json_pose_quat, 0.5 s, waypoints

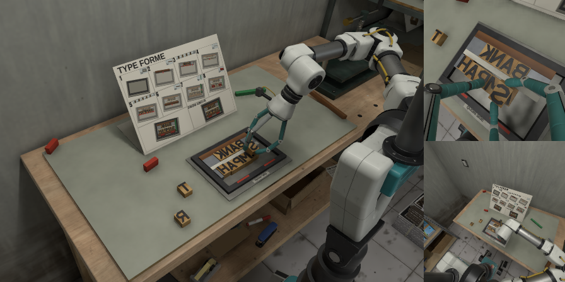R 398 -21 84, 23 39 -89, 6 -92 -38, 41, tips 0 -26 200, 24 14 200, -24 13 199. Base. Camera -118 658 854, 53 -52 -67, -66 -75 5
{"arm": {"position": [0.398, -0.021, 0.084], "rotation": [0.198, -0.973, -0.005, -0.118], "gripper": 0.041, "thumb": [0.000, -0.026, 0.200], "index": [0.024, 0.014, 0.200], "middle": [-0.024, 0.013, 0.199]}, "base": [0.000, 0.000, 0.000]}

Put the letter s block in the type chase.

{"arm": {"position": [0.398, -0.020, 0.084], "rotation": [0.197, -0.973, -0.005, -0.118], "gripper": 0.026, "index": [0.006, 0.010, 0.195], "middle": [-0.006, 0.010, 0.195]}, "base": [0.000, -0.044, 0.000]}
